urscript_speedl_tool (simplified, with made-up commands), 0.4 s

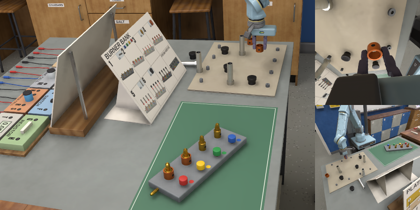R 323 761 1646, -1 100 0, 94 1 -33, 30. Base. Camera 860, -6 52 85, 99 11 0

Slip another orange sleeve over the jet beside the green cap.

speedl(in_tool([-0.164, -0.022, -0.085, -0.01, -0.01, -0.30]), a=5)
rq_move(184)
set_base([0.000, 0.000, 0.000])
